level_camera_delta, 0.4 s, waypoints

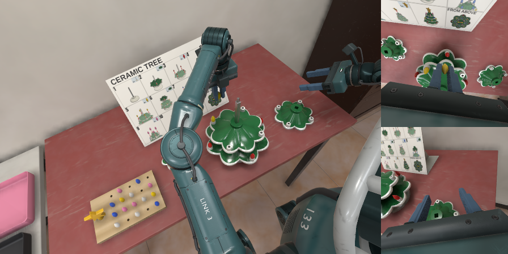R 339 569 544, -70 53 48, 57 0 82, 65. L 20 527 480, 0 100 -1, 93 0 36, 14. Base. Camera 1518, -12 82 56, 99 15 0

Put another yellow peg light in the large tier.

R500500500 L555507503501555500496
